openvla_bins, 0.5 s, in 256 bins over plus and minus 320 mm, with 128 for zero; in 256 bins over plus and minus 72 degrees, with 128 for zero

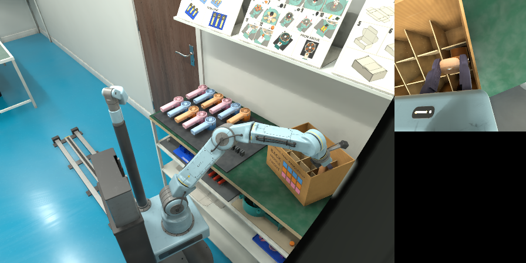R 534 140 1222, 61 51 61, 31 56 -77, 35. Base. Camera 1085, -7 -78 -63

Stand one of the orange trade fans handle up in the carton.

128 130 129 129 128 128 0 128 128 128
